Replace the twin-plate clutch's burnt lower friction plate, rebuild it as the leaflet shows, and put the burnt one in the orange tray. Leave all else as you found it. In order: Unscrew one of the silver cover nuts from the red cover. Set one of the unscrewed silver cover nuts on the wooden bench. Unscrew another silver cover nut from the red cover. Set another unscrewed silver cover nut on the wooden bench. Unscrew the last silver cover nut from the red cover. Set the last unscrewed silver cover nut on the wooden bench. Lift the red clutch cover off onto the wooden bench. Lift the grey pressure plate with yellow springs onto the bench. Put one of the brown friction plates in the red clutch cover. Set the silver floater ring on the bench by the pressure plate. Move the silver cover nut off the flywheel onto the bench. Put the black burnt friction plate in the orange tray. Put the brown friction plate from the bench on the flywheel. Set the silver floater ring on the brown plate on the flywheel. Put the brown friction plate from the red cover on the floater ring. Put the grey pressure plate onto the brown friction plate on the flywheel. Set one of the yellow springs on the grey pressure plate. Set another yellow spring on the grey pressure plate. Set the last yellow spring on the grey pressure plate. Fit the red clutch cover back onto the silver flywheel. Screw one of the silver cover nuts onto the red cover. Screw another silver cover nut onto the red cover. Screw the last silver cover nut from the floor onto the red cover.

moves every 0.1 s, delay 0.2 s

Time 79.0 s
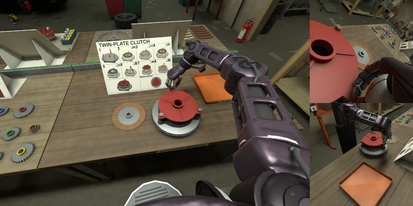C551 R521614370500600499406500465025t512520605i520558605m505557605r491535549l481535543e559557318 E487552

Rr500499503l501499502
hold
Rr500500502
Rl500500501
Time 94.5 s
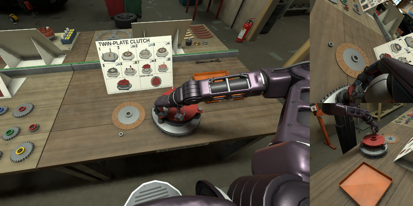C551 R504615328500600499410501543010t515528604i520550605m505552604r492535548l482534544e585547304 E487552

R499500501500464500500r499501499
R499499501500462501500
R498499501500462501500
R498499501500463500500m500495498
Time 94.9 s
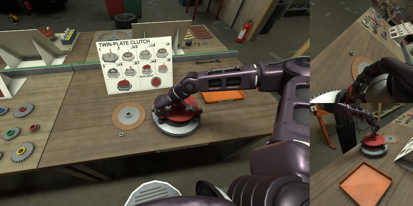C551 R504616328501600499400501495008t514530604i520548604m505551604r492536547l482535543e582547307 E487552

R498499501500463500500e477506515
R498499500500462500500e475502515
R498499500500462500500e471499516
R498499500500463500500e471497515
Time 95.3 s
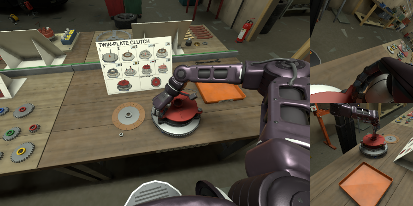C551 R504616328500600499420500440008t514530603i520548605m505551604r491536547l482535543e572551313 E487552

R498499499500463500500e469492514
R498499499500463499500
R498499499500463499500
R498500499501463500500
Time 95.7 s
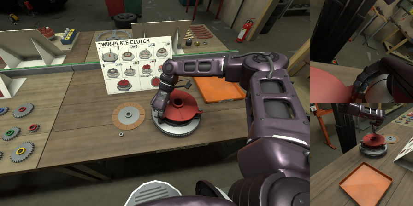C551 R504617328500600500462500408008t513530604i520548604m505551604r491536547l482535543e560550318 E487552

R498499499501464500500e455462508
R498499499500476499500e466470504
R498499499500490499500e484487501
R499499499t497510497i499496499
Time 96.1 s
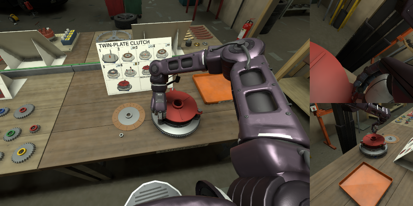C551 R504617328500600500505500400008t513529604i520548604m505551604r491536547l482535543e549542321 E487552

hold
hold
Rt499505498i499498499m500496498
Rt501500500i500500499m500499500
